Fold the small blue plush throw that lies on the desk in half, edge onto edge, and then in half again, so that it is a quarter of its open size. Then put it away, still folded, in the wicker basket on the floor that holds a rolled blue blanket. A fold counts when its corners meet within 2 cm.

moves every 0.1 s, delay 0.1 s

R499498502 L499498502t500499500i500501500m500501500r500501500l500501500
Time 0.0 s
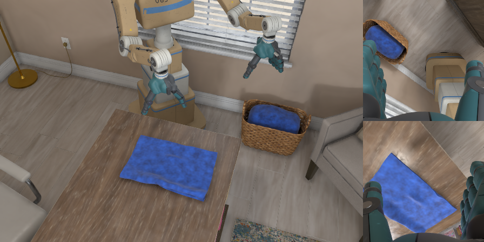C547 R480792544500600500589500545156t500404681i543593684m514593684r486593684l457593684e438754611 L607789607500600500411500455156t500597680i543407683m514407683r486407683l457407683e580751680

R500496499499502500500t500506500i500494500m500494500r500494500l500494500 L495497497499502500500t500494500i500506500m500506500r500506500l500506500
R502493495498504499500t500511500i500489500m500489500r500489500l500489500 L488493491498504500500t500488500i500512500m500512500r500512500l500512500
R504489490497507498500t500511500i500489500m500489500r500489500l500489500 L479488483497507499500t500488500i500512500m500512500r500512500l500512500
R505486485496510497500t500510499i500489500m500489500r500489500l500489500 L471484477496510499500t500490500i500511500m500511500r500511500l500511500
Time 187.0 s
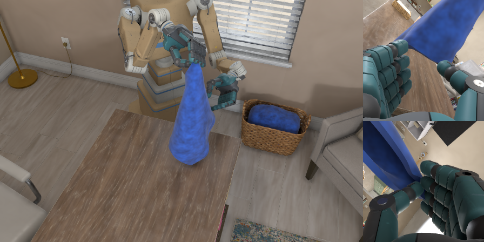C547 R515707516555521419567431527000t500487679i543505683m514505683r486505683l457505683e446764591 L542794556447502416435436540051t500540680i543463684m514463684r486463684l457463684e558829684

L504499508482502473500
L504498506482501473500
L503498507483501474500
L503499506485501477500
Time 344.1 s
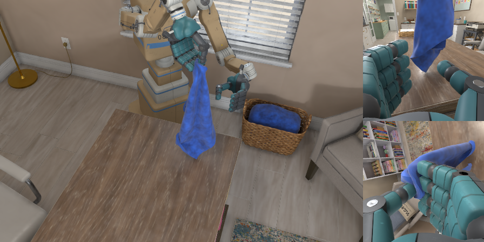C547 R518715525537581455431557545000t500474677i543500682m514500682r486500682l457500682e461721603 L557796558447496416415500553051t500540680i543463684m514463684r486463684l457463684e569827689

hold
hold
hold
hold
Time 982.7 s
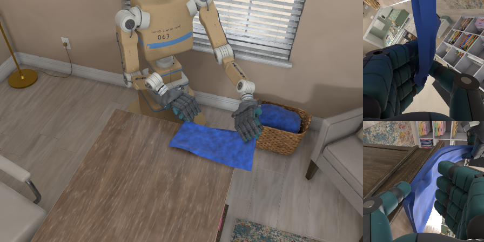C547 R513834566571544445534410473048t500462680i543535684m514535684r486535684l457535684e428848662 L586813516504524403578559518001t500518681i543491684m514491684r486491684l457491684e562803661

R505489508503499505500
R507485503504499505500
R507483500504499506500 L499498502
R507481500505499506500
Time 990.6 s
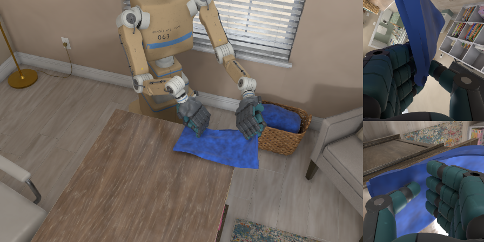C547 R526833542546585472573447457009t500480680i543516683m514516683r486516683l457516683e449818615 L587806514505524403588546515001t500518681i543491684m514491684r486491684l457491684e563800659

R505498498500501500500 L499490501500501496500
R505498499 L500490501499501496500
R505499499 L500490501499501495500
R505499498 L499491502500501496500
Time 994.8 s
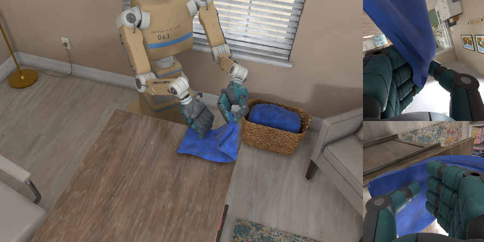C547 R529834540545585472572447455009t500481680i543516683m514516683r486516683l457516683e453816615 L558784515481518403591466476001t500517681i543490684m514490684r486490684l457490684e558799657

hold
Lt500484494i500508497m500508497r500508497l500508497
hold
hold
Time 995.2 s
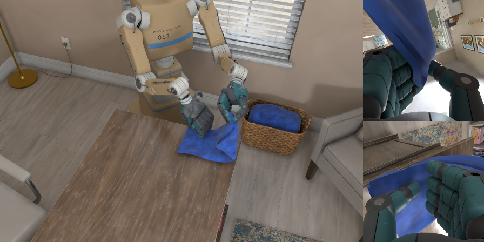C547 R529834540545585472572447455009t500480680i543516683m514516683r486516683l457516683e453816615 L558784515481518403591466476001t500517681i543490684m514490684r486490684l457490684e558799657

Lt500482492i500509496m500509496r500509496l500509496
Rt500499500 Lt500479491i500510496m500510496r500510496l500510496
Lt500477489i500511495m500511495r500511495l500511495
Lt500475488i500512495m500512495r500512495l500512495
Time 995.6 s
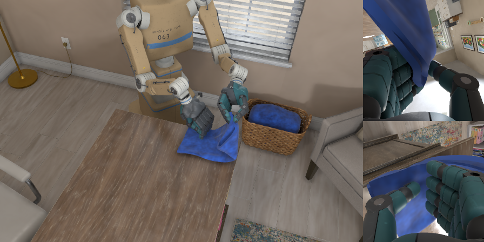C547 R529834540545585472572447455009t500481680i543516683m514516683r486516683l457516683e453816615 L558784515481518403591466476000t500517681i543490684m514490684r486490684l457490684e558799657

Lt500474487
Rt500499501
hold
hold
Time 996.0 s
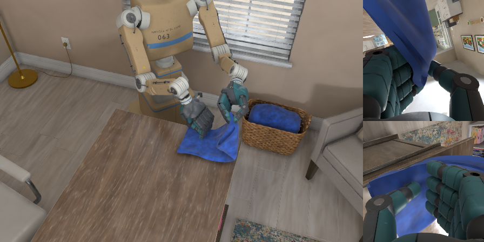C547 R529834540545585472572447455009t500481680i543516683m514516683r486516683l457516683e452816615 L558784515481518403591466476000t500516681i543491684m514490684r486490684l457491684e558799657

hold
hold
hold
hold
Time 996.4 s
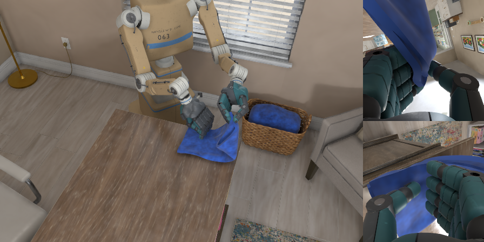C547 R529834540545585472572447455009t500481681i543516683m514516683r486516683l457516683e452816615 L558784515481518403591466476000t500516681i543491684m514490684r486490684l457491684e558799657

R498491501499500498500t500497500i500502500m500502500r500502500l500502500
R495483502498500497500t500490500i500508500m500508500r500508500l500508500
R493479501497500496500t500485500i500513500m500513500r500513500l500513500 L499497503
R493479500497501495500t500483500i500516500m500516500r500516500l500516500
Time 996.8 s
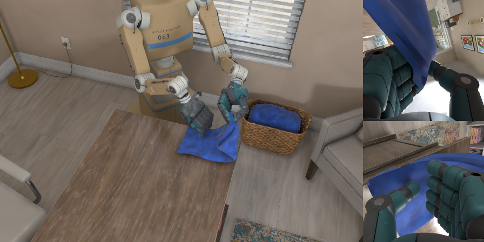C547 R528829540548583470570444456017t500477681i543520683m514520683r486520683l457520683e450816614 L558784515481518403591466476000t500516681i543491684m514490684r486490684l457491684e558799657

R492482498498502493500t500484500i500516500m500516500r500516500l500516500
R491486495498503491500
R490490493497503490500
R491493493497504490500
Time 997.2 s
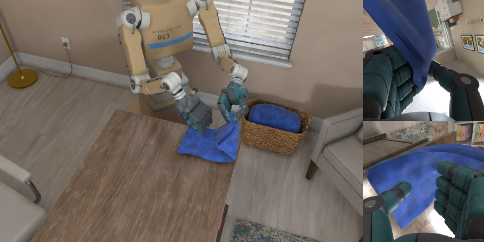C547 R524823538555576465562435456050t500461681i543537684m514537684r486537684l457537684e441818613 L558784515481518403591466476000t500516681i543491684m514490684r486490684l457491684e558799657

R491495493498504490500
R491495493498504489500
R492495493498505489500
R492496493497505489500
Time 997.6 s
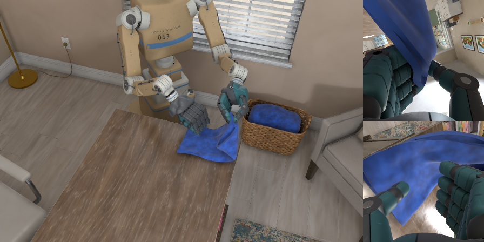C547 R520821534564565459548425455053t500459681i543538684m514538684r486538684l457538684e432822615 L558784515481518403591466476000t500516681i543491684m514490684r486490684l457491684e558799657

R492495493497504489500
R491496492497504490500
R492495492497504490500
R492496493498504489500
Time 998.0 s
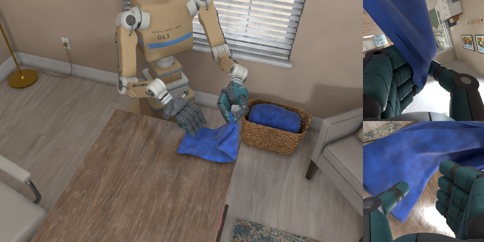C547 R517819530570553452532417455053t500459681i543538684m514538684r486538684l457538684e424825618 L558784515481518403591466476000t500516681i543491684m514490684r486490684l457491684e558799657

R492496494498505489500
R492496494498504491500
R496496497498502495500
R499497500499501498500
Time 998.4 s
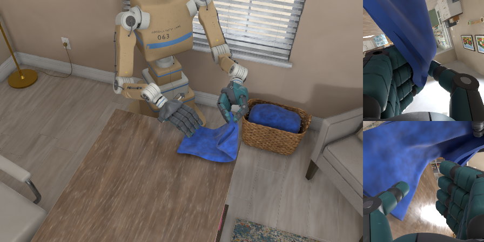C547 R513818527574541447517412456053t500459681i543538684m514538684r486538684l457538684e419827621 L558784515481518403591466476000t500516681i543491684m514490684r486490684l457491684e558799657

hold
hold
hold
hold
L500500500498498501500
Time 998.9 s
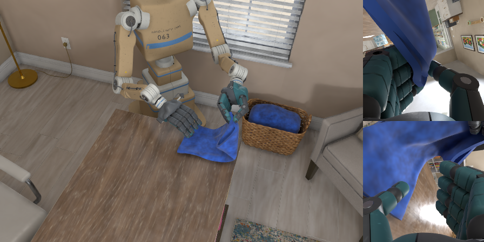C547 R513818527574540446516411456053t500459681i543538684m514538684r486538684l457538684e419827621 L558784515481518403591466476000t500516681i543491684m514490684r486490684l457491684e558799657

L501502498496497501500
L502503497495496502500
L501501497495496502500
L501502498495496502500
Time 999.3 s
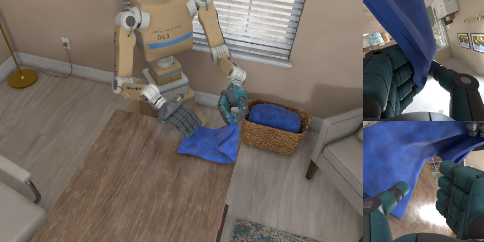C547 R513818527574540446516412456053t500459681i543538684m514538684r486538684l457538684e419827621 L559785513485512402593467482000t500516681i543491684m514491684r486491684l457491684e556801658

L501503498495497502500
L501503498495497502500
L501502498495496502500
L501502498495496502500t500476488i500511495m500511495r500511495l500511495
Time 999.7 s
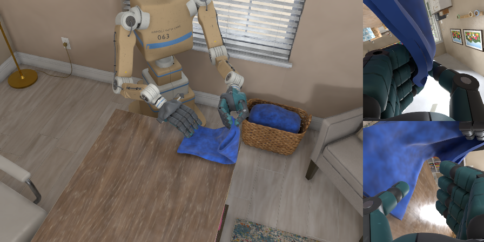C547 R513818527574540446516412456053t500459681i543538684m514538684r486538684l457538684e419827621 L560787511490505401595469489000t500517681i543491684m514491684r486491684l457491684e554802658

L500501498495496501500t500481491i500509496m500509496r500509496l500509496
L500500499495496502500t500486494i500506497m500507497r500507497l500506497
L500501499495496502500t500486495m500506498r500506498l500506498
L500501500495497502500
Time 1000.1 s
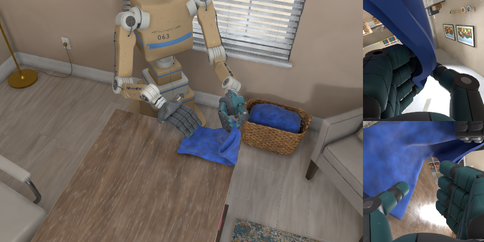C547 R513818527574540446516412456053t500459681i543538684m514538684r486538684l457538684e419827621 L560789508495497400596472496001t500517681i543491684m514491684r486491684l457491684e551802657

L501500501496497502500
L501499503498497501500
hold
hold
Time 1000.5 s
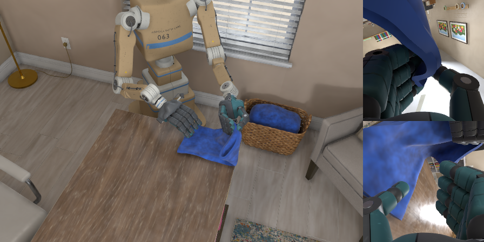C547 R513818527574540446516412456053t500459681i543538684m514538684r486538684l457538684e419827621 L561791507500492400596474502001t500517681i543491684m514490684r486490684l457491684e550801656

L499495506
hold
hold
L499495506
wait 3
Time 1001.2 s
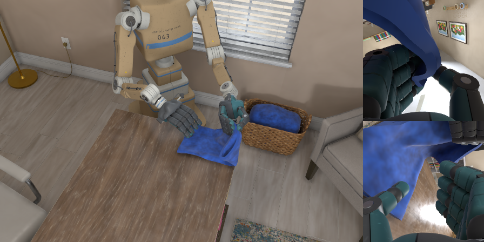C547 R513818527574540446516412456053t500459681i543538684m514538684r486538684l457538684e419827621 L561791507500493400596474502001t500517681i543490684m514490684r486490684l457491684e550800656

hold
L504497507499498501500
L510498509498495501500
L513498510497494501500
L512497510497495501500
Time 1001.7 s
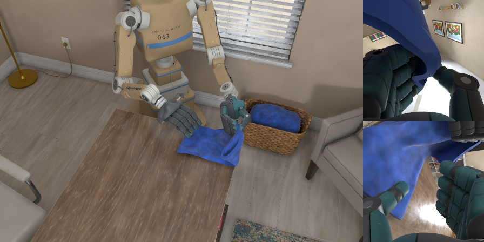C547 R513818527574540446516412456053t500459681i543538684m514538684r486538684l457538684e419828621 L566791507505490401596475508001t500517681i543491684m514490684r486490684l457491684e550802656

L510497510498495501500
L508497511498496500500
L507497511499496500500
L508498510499495501500
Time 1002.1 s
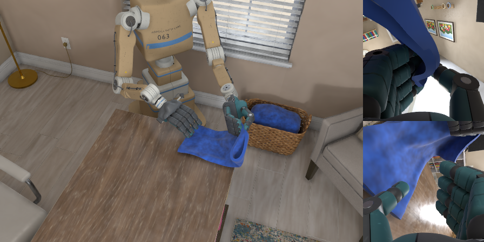C547 R513818527574540446516412456053t500459681i543538684m514538684r486538684l457538684e419827621 L570792509511488401596476514001t500517681i543491684m514490684r486491684l457491684e550803657

L508496510498496501500
L506495509498497500500
L507495509498496500500
L508496510498496501500
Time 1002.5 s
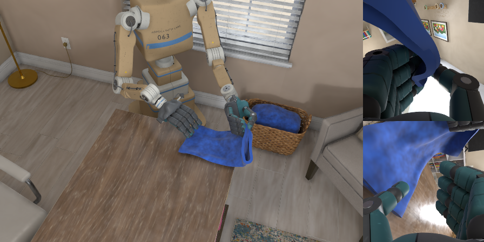C547 R513818527574540446516412456053t500459681i543538684m514538684r486538684l457538684e419827621 L574793510517486403595477520001t500517681i543491684m514490684r486491684l457491684e550804658

L511498511497495501500
L512498512497494500500
L507498510
hold
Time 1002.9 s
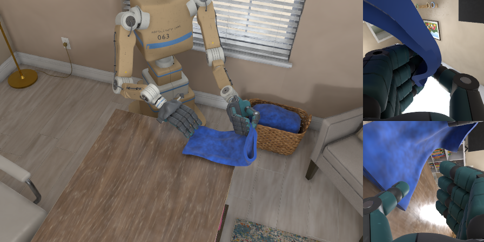C547 R513818527574540446516412456053t500459681i543538684m514538684r486538684l457538684e419827621 L579794512524483404594478527001t500517681i543491684m514491684r486491684l457491684e550805659

hold
hold
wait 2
L499494507
hold
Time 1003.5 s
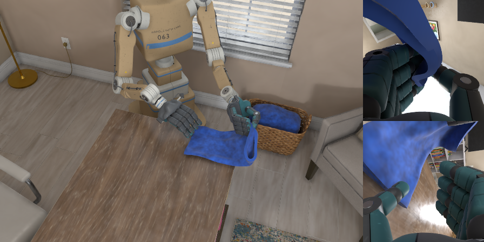C547 R513818527574540446516412456053t500459681i543538684m514538684r486538684l457538684e419827621 L579794512524483404594478527001t500517681i543491684m514491684r486491684l457491684e550805659

hold
hold
hold
L496495506499501500500
L494495506499502500500
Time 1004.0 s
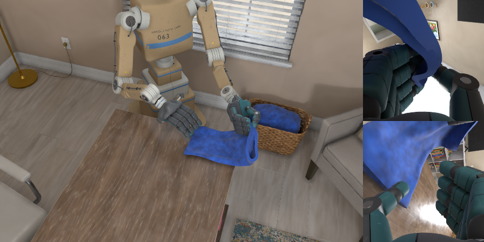C547 R513818527574540446516412456053t500459681i543538684m514538684r486538684l457538684e419827621 L579794512524483404594478527001t500517681i543491684m514491684r486491684l457491684e550806659

L493495506499502500500
L493494506498502500500
L492495505499503499500
L492495504499503499500
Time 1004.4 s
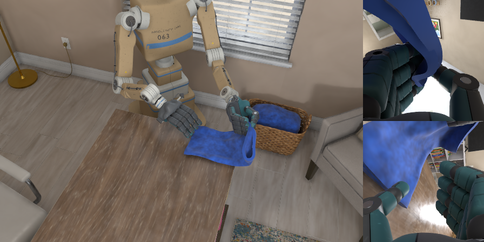C547 R513818527574540446516412456053t500459681i543538684m514538684r486538684l457538684e419827621 L577794513520481404595479524001t500517681i543491684m514491684r486491684l457491684e550807659

L493495503499503500500
L492497503500503500500
L491497502500503500500
L491497502500504500500
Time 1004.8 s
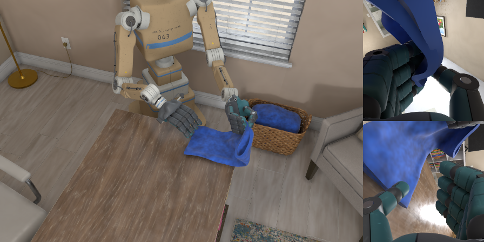C547 R513818527574540446516412456053t500459681i543538684m514538684r486538684l457538684e419827621 L574793513516480403595478520001t500517681i543491684m514491684r486491684l457491684e550807660

L491496502500504499500
L492497502500504499500t500485493i500507497m500507497r500507497l500507497
L491496502500504499500t500486494i500506497m500506497r500506497l500506497
L491496502500504500500
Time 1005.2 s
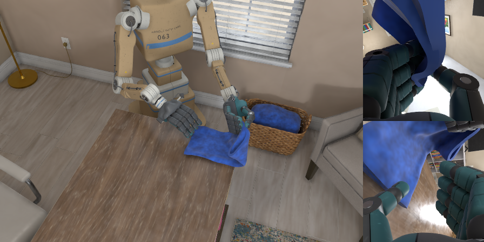C547 R513818527574540446516412456053t500459681i543538684m514538684r486538684l457538684e419827621 L570793512511480403596477515001t500517681i543491684m514491684r486491684l457491684e550807659

L491496503501504500500
L491495503502504499500
L491495503502504499500
L492495503502504500500
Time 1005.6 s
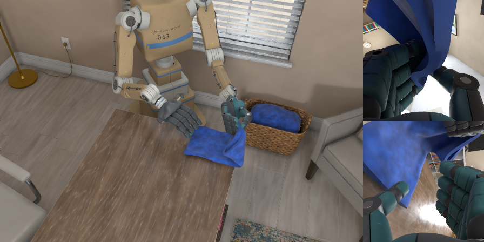C547 R513818527574540446516412456053t500459681i543538684m514538684r486538684l457538684e419827621 L566793511505482402597476510001t500517681i543490684m514490684r486490684l457490684e550806659

L492495503502504500500
L491494502503504499500
L491494502504504499500
L493494503504503500500t500485494i500507497m500507497r500507497
